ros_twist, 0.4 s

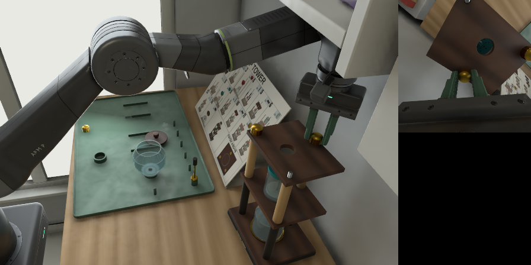R 780 -41 312, 1 0 -100, -73 68 -1, 24. Base. Camera 416 -498 734, 19 76 -62, 97 -22 3

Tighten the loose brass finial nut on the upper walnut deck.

twist: {linear: {x: 0.000, y: 0.000, z: 0.000}, angular: {x: -0.01, y: -0.01, z: -2.06}}
gripper: {position: 0.000}
cmd_vel: {linear: {x: 0.000, y: 0.000}, angular: {z: 0.000}}
